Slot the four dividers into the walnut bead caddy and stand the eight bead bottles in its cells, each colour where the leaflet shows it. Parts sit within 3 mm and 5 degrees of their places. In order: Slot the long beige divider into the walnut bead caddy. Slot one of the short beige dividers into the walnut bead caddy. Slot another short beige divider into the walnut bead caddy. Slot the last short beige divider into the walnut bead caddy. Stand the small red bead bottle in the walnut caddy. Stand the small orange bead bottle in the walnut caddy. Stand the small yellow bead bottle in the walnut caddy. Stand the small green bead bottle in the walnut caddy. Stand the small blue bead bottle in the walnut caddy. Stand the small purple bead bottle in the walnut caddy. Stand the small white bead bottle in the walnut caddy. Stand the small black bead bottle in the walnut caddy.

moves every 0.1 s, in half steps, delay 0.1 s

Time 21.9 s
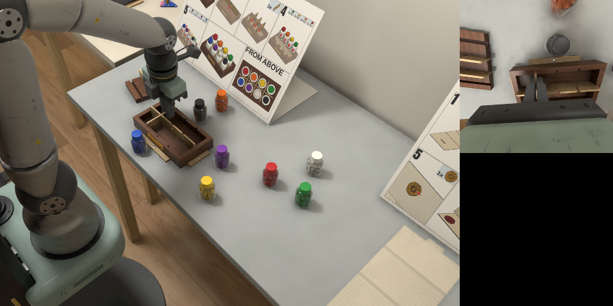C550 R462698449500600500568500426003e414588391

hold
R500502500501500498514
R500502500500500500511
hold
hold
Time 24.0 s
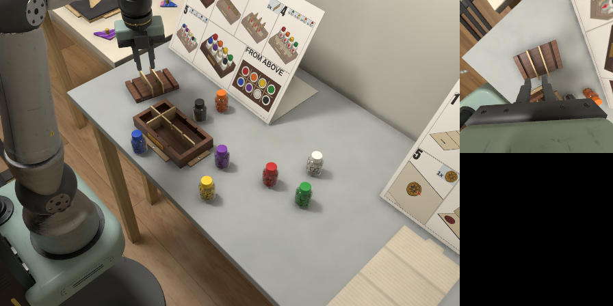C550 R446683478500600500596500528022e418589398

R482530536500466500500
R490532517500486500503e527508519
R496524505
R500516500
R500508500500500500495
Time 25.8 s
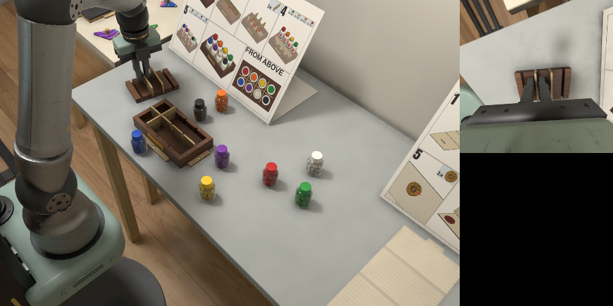C550 R442698485500600500587500549011e429593408

hold
R500500500500500500489
hold
hold
hold
R500480500
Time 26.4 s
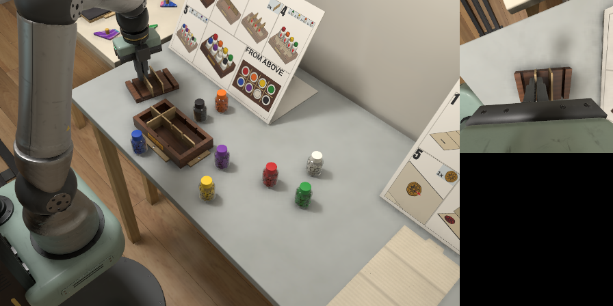C550 R442699485500600500587500549003e429593409

R500458500500502500500
R502436495500510500500
R508428486500522500500
R521438468500540500500
R533460447500554500500
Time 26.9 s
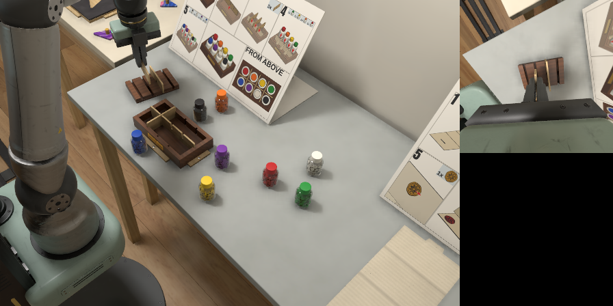C550 R443684483500600500593500537003e423591403

R541480435500558500500
R543494430500558500500
R545500430499558502500
R545500430499560502500
R545500430498560499500
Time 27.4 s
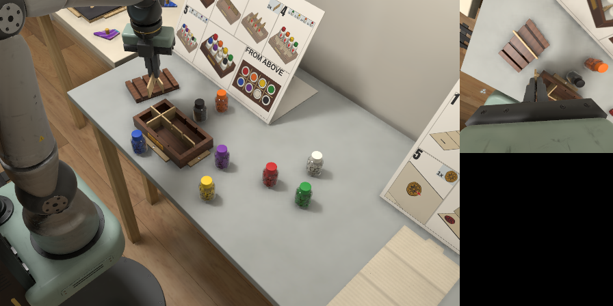C550 R455680464500600501598501482003e413588392

R543500430498558499500
R543502430500558500500
R544506432500556500500
R536514444498544499500
R526522457498528499500
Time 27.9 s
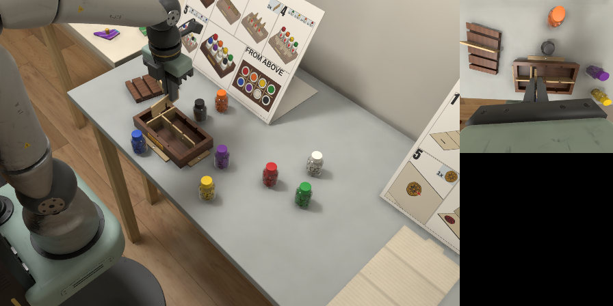C550 R467681445500600501574501433003e407588387

R513526477500514500500
R505524494
R502518501
R500514500
hold
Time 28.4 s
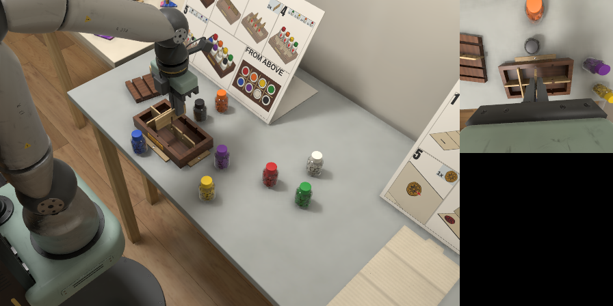C550 R469687441500600500567500426003e409588388

hold
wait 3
R499500502
hold
hold
hold
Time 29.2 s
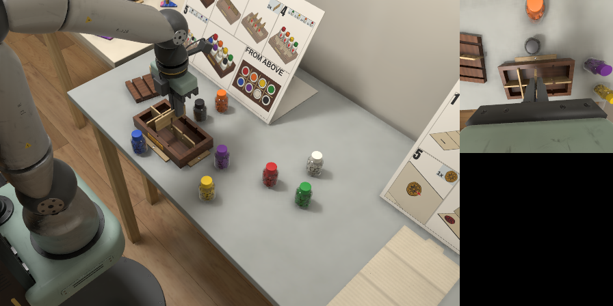C550 R469688441500600500568500426003e409588388

R500504500
R500508500
R500512500
R500516500
R498516499
R498514499
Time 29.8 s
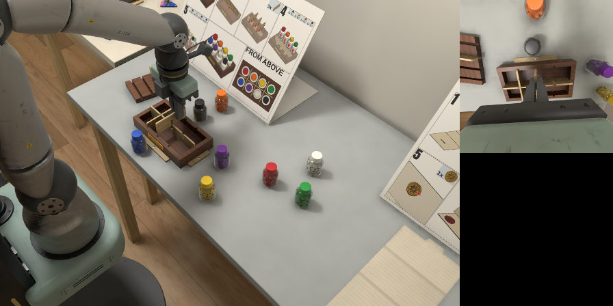C550 R469690441500600500568500426003e410588388

R500514500
R500516500
R500520500
R500518500
R500518500
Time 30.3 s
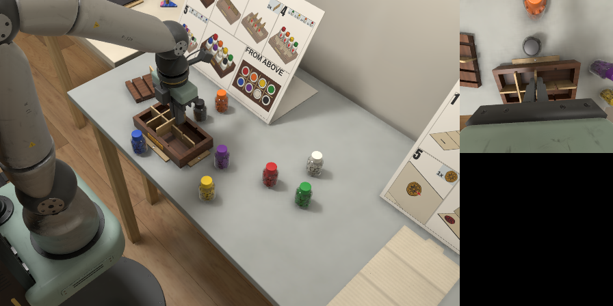C550 R469695441500600500568501426003e413588389

R500514500
R500508500
hold
hold
R500502500500500500514
R500502500500500500511
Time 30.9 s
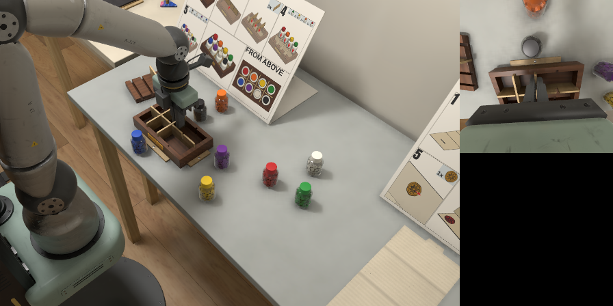C550 R469698441500600500568500426003e414588390

hold
hold
hold
hold
R500480500
R499458502500496500500
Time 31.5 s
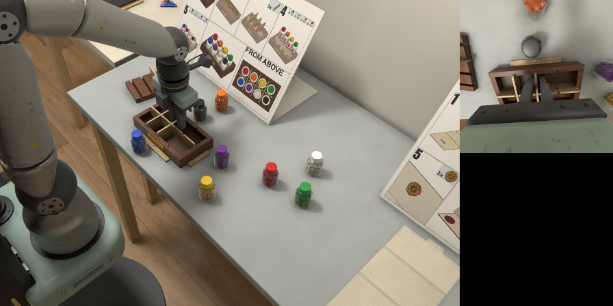C550 R469698441500600500568500426014e414588390

R494440513500480500504
R489434530500460500500
R477450551500448500500
R468474569500442500500
R466490579500442500500
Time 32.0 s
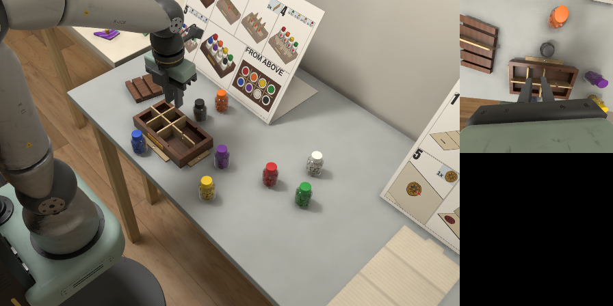C550 R466683448500600500585500447018e409588388

R466498579500442500500
R466500579500440500500
R464500580500440500504
R464502580500442500500
R464504578500442500500
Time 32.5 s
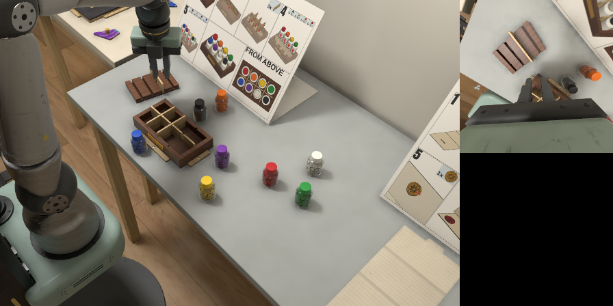C550 R457682470500600500600500502018e418589396

R468512575502444501500
R472522566502448501500e546518543
R480530544500466500500
R491532520500486500500
R497526507502496501503
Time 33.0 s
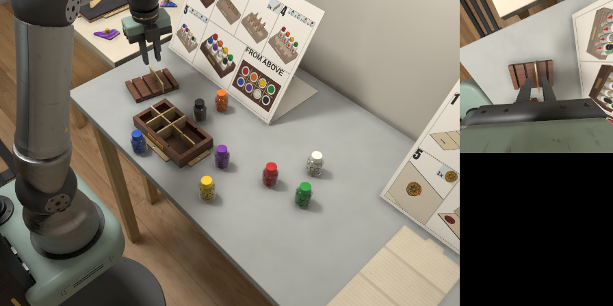C550 R449687488500600499588500547022e429593407

R502518501
R500508500501502498495
hold
R500500500500500500500
R501500498
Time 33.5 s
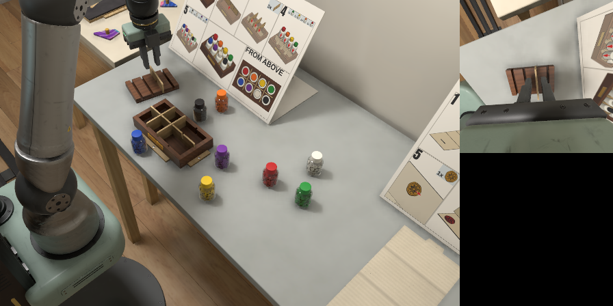C550 R448691489500600500587500549019e430594409

hold
hold
hold
R500512500
R500524500500500500503
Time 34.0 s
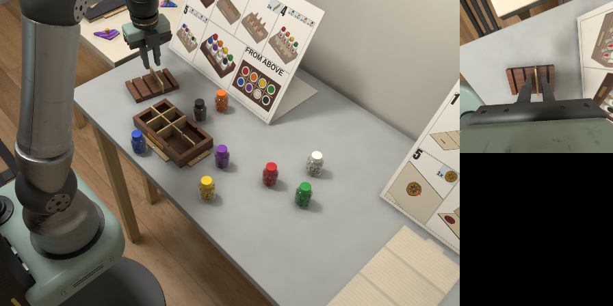C550 R448691489500600500587500549019e430594409

R500530500
R501528498500500500491
R501524498
R500514500
R499506502
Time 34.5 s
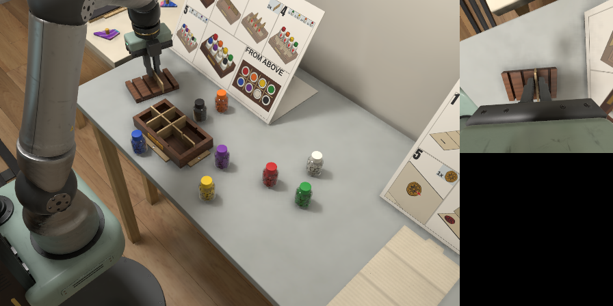C550 R449698489500600500587500549010e433595411

hold
R500500500
R500498500500500500489
hold
R500500500
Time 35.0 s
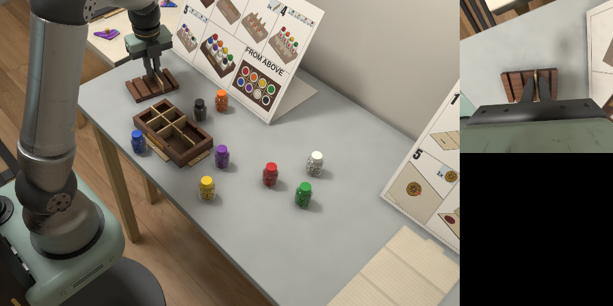C550 R449699489500600500587500549003e433595412

hold
hold
hold
R500480500
R501456498500502500500
R504434491500512500500
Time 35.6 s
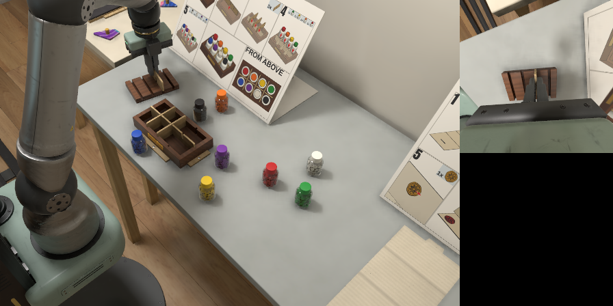C550 R449695489500600500587500549003e432595411

R509422480500524500500
R523438454500540500500
R537464429500554500500
R543484416499558502500
R542496413499558502500
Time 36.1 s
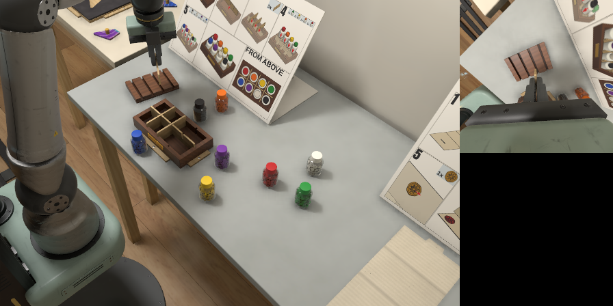C550 R455680476500600501599500515003e422590400

R544502412498560499500
R545500411498560499500
R544500412500558500500
R544500412500558500500
R544502412498560499500
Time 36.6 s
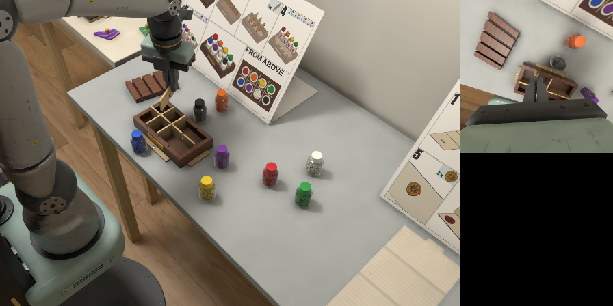C550 R467680452500600501591500459003e411588390

R543506416498556499500
R535514433500542500500
R524522452500528500500
R513524475
R504524491
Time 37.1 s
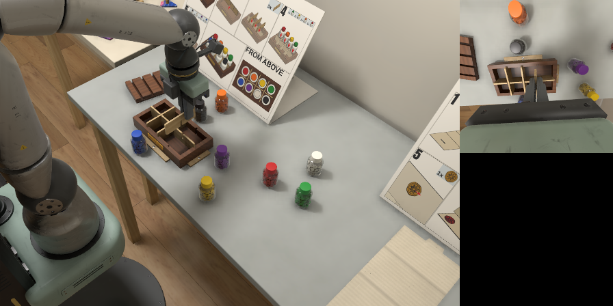C550 R476684434500600501568500426003e408588387

R500520500
R499514502500500500500
R500506500
hold
hold
hold
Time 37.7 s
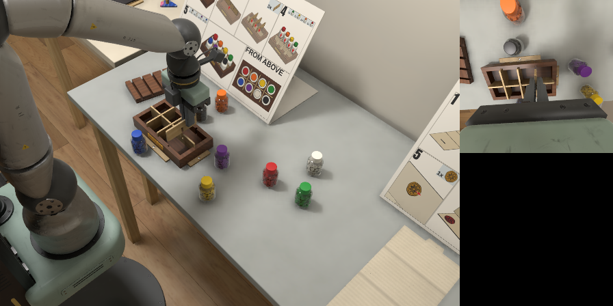C550 R476688433500600500568500426003e410588387

R502504501
R502508501
R500514500
R500516500
R500516500
R500514500
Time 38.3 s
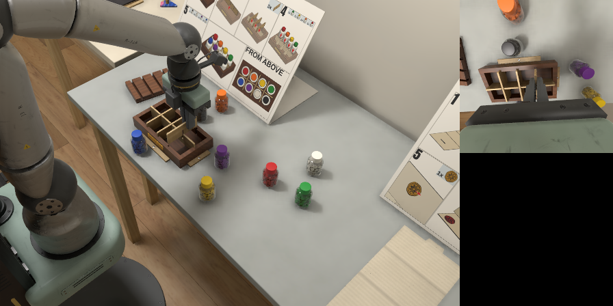C550 R476690433500600500568500426003e411588388

R500514500
R500516500
R500518500
R500518500
R500516500
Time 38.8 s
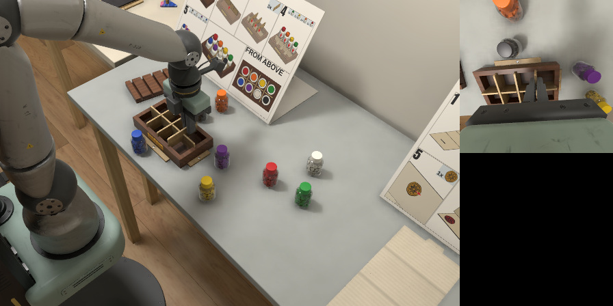C550 R476695433500600500568500427003e414588389

R500514500
R500508500
hold
hold
R500502500500500500515
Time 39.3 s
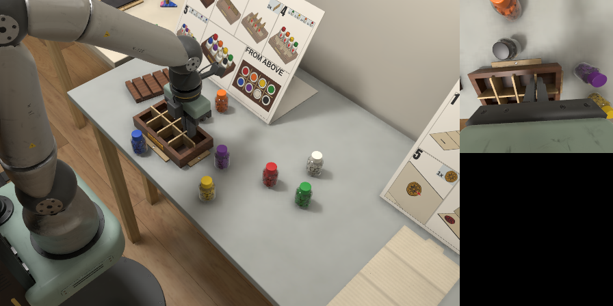C550 R476698433500600500568500426003e416588389

R500502500500500500511
hold
hold
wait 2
R500478500
R503456499500500500506
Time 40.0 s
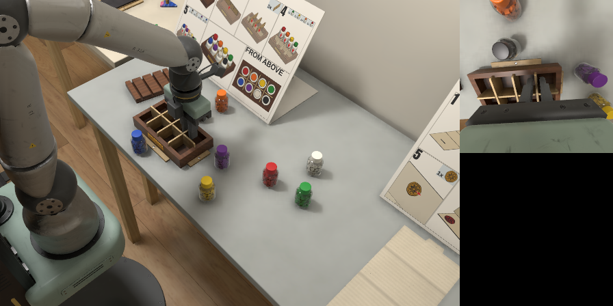C550 R476698433500600500568500426014e416588389

R519438487
R540434474500500500512
R563452458
R580480449500500500507
R589496444
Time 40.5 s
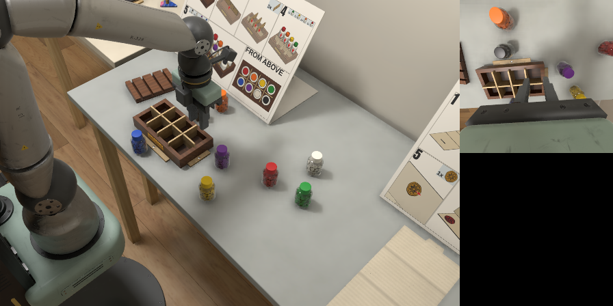C550 R485683428500600500568500427027e412588387

R590500442498500499506
R588500441
R587500443500500500506
R584502446
R577506452
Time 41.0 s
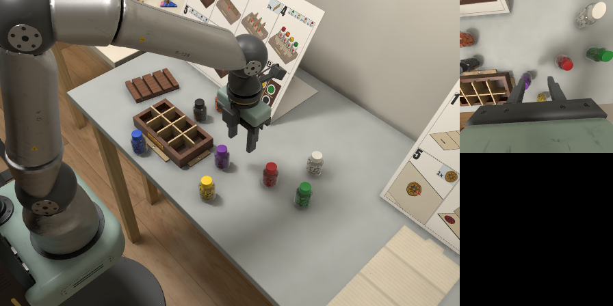C550 R509682412500600500568500427046e429590389

R556510464
R538514475e531510490
R518514489
R507512494
R500508500
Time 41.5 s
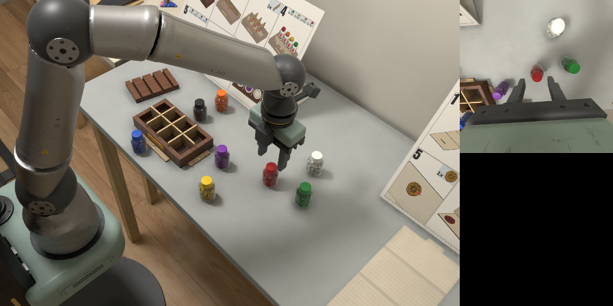C550 R523685402500600500568500426046e440593387

hold
hold
hold
R499506502
R497516501500500500495
R498522499
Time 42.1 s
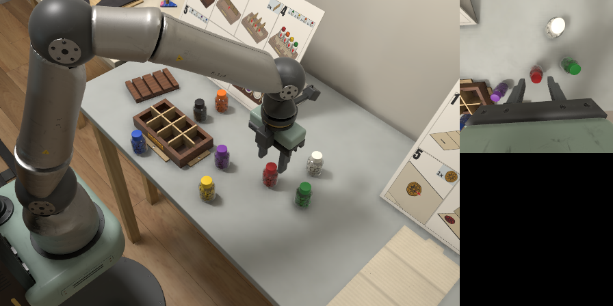C550 R523687403500600500568500426046e441594387

R498522499500500500488
R500518500
R500510500
hold
hold
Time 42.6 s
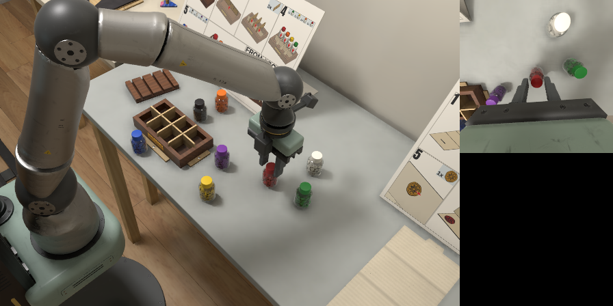C550 R523692402500600500568500427033e442594388

R500500500500500500467
hold
hold
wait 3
R500478500
R497452503
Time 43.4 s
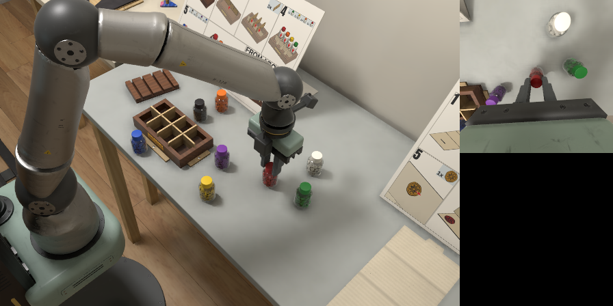C550 R523692402500600500568500427023e442594388

R483430514
R463424529
R440444545
R422472559
R416490565
